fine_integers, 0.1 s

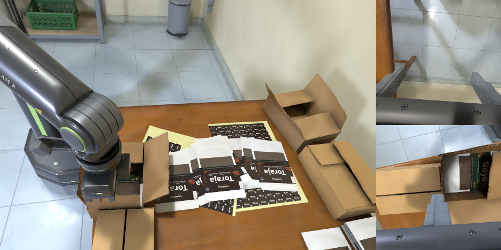R 265 -719 175, 0 1 -100, 11 99 1, 0. L 605 -83 296, 0 0 -100, 0 100 0, 110. Camera 319 -962 648, 22 63 -74, 97 -20 12
26487,-71893,17519,-1754,-31354,-100,0,60480,-8341,29584,6,-31396,-36,11000

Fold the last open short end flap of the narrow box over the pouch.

26383,-72673,14610,-1744,-31341,-21,1,60540,-8383,29541,2,-31402,-20,11000
